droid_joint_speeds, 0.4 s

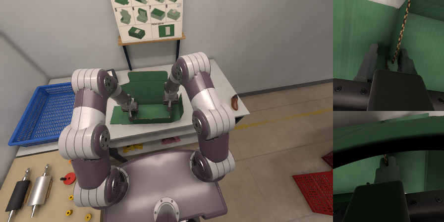R joints -9 34 22 97 -6 22 21, 474 -133 58, 11 -2 -99, -13 -99 1, 2. L joints -9 38 21 99 -13 5 15, 505 121 33, 29 -3 -96, -12 -99 -1, 38. Torso joints 688. Base. Head -11 57. Camera 11 -13 750, 53 -11 -84, -20 -98 0

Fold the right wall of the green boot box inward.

[0.00, 0.00, 0.00, 0.00, 0.00, 0.00, 0.00, 0.97, 0.00, 0.01, 0.03, -0.03, -0.03, 0.00, 0.04, 0.60, 0.000, 0.000, 0.000, 0.000, 0.00, 0.00]
